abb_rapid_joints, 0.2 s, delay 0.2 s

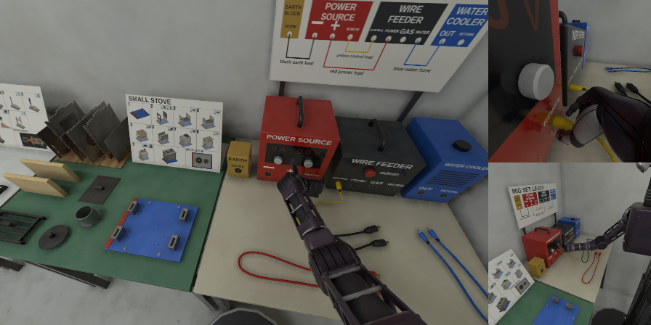R joints 33 2 -25 52 -36 -72 139, 619 -197 57, 63 -5 -78, -9 -100 0, 16, tips 13 20 104, 13 59 105, 5 37 60, -8 35 53, -18 34 48. Torso joints 832. Base. Head 7 48. Camera 129 8 701, 66 8 -75, 12 -99 0
MoveAbsJ [33.4,2.4,-25.2,52.3,-36.5,-72.4,138.8], vmax, fine, tool0;
g_MoveTo 15.6;
Set_thumb [13.2,19.8,104.4];
Set_index [13.2,58.7,105.3];
Set_middle [5.5,37.4,59.8];
Set_ring [-8.1,34.8,53.2];
Set_little [-18.4,33.8,47.8];
Set_torso [831.7];
Set_base [0.0,0.0,0.0];
Set_head [6.8,48.3];

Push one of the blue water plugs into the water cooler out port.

MoveAbsJ [24.8,2.9,-19.8,74.0,-38.7,-81.1,127.9], vmax, fine, tool0;
g_MoveTo 15.5;
Set_thumb [13.2,20.1,104.5];
Set_index [12.9,58.9,105.3];
Set_middle [5.5,37.5,61.2];
Set_ring [-8.1,33.9,54.8];
Set_little [-17.9,33.1,49.6];
Set_base [0.1,-0.2,0.0];
